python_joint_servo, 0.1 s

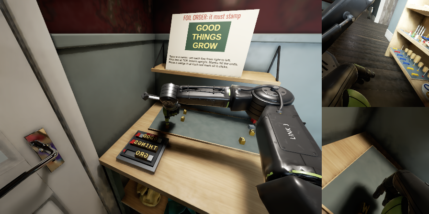R joints 108 50 -107 100 64 -83 89, 553 -301 912, 0 0 -100, 80 -61 0, 21, tips 15 21 124, 15 72 125, 6 43 74, -10 40 66, -22 39 60. L joints 20 0 128 34 62 67 36, -63 380 401, -65 52 -56, 66 75 -7, 96, tips 15 12 123, 21 -106 124, 4 -106 125, -13 -107 122, -28 -104 102. Torso joints 307. Base. Head -26 31. Camera 102 -40 1299, 77 -38 -51, -44 -90 0
right.servo_j([1.889, 0.879, -1.864, 1.745, 1.111, -1.452, 1.548])
right.gripper.move(0.021)
right.move_thumb(0.015, 0.021, 0.124)
right.move_index(0.015, 0.072, 0.125)
right.move_middle(0.006, 0.043, 0.074)
right.move_ring(-0.010, 0.040, 0.066)
right.move_little(-0.022, 0.039, 0.060)
left.servo_j([0.344, 0.004, 2.228, 0.588, 1.080, 1.175, 0.625])
left.gripper.move(0.096)
left.move_thumb(0.015, 0.012, 0.123)
left.move_index(0.021, -0.106, 0.124)
left.move_middle(0.004, -0.106, 0.125)
left.move_ring(-0.013, -0.107, 0.122)
left.move_little(-0.028, -0.104, 0.102)
torso.move(0.307)
base.move(0.000, 0.000, 0.000)
head.move(-0.452, 0.535)

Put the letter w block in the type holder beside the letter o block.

right.servo_j([1.880, 0.881, -1.866, 1.748, 1.103, -1.441, 1.546])
right.move_middle(0.006, 0.044, 0.073)
right.move_ring(-0.010, 0.040, 0.065)
right.move_little(-0.021, 0.039, 0.059)
